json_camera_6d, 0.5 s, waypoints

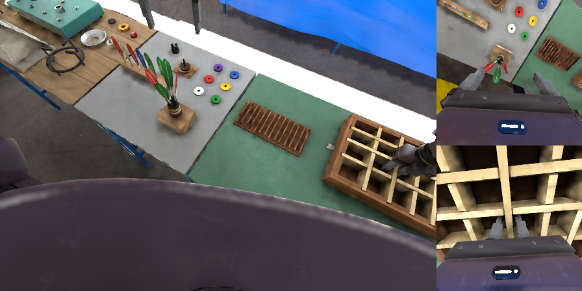R 605 87 651, 0 43 90, 86 47 -22, 28. L -111 -302 468, 0 43 90, 99 15 -7, 110. Base. Camera 660, 0 -42 -91
{"right": {"position": [0.605, 0.087, 0.651], "rotation": [0.517, -0.774, 0.365, 0.856, 0.467, -0.221], "gripper": 0.028}, "left": {"position": [-0.111, -0.302, 0.468], "rotation": [0.165, -0.892, 0.420, 0.986, 0.149, -0.071], "gripper": 0.110}, "base": [0.000, 0.000, 0.000]}

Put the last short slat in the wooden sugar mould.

{"right": {"position": [0.606, 0.078, 0.629], "rotation": [0.517, -0.775, 0.364, 0.856, 0.467, -0.222], "gripper": 0.028}, "left": {"position": [-0.111, -0.303, 0.468], "rotation": [0.165, -0.892, 0.420, 0.986, 0.149, -0.071], "gripper": 0.110}, "base": [0.000, 0.000, 0.000]}
